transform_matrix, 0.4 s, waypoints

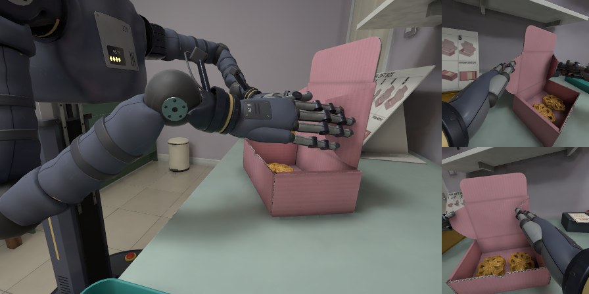R 518 -89 918, 29 73 -62, 94 -9 34, 29, tips 56 104 74, 28 142 98, 4 153 102, -18 145 98, -39 122 87. L 512 110 915, 21 -76 -61, -94 1 -34, 29, tips 56 -104 74, 27 -142 97, 5 -153 102, -18 -144 98, -39 -121 88. Base. Camera 496 -507 1011, -22 94 -27, 97 24 1
right matrix: -0.186 0.937 0.294 0.518 0.678 -0.094 0.729 -0.089 0.711 0.335 -0.618 0.918; gripper: 0.029; thumb: 0.056 0.104 0.074; index: 0.028 0.142 0.098; middle: 0.004 0.153 0.102; ring: -0.018 0.145 0.098; little: -0.039 0.122 0.087
left matrix: -0.269 -0.939 0.214 0.512 -0.651 0.013 -0.759 0.110 0.710 -0.344 -0.615 0.915; gripper: 0.029; thumb: 0.056 -0.104 0.074; index: 0.027 -0.142 0.097; middle: 0.005 -0.153 0.102; ring: -0.018 -0.144 0.098; little: -0.039 -0.121 0.088
base: 0.000 0.000 0.000

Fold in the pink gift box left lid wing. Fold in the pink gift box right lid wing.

right matrix: -0.209 0.941 0.266 0.516 0.668 -0.061 0.742 -0.095 0.714 0.333 -0.616 0.917; index: 0.029 0.141 0.099; middle: 0.004 0.154 0.102; little: -0.040 0.123 0.085
left matrix: -0.271 -0.939 0.211 0.512 -0.654 0.019 -0.756 0.109 0.706 -0.343 -0.620 0.914; thumb: 0.055 -0.104 0.074; index: 0.028 -0.142 0.098; ring: -0.017 -0.145 0.098; little: -0.040 -0.123 0.085
